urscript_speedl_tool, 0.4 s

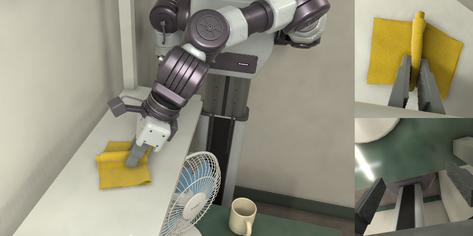R -13 841 804, 0 100 0, -97 0 23, 104. L -83 456 501, -44 90 -3, -6 0 100, 13. Camera 919, 2 57 82, 100 -4 0

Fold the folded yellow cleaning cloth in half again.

speedl(in_tool([0.000, 0.000, 0.000, 0.00, 0.00, 0.00]), a=5) # right
rq_move(0) # right
speedl(in_tool([0.000, -0.001, 0.000, 0.00, -0.02, 0.01]), a=5) # left
rq_move(245) # left
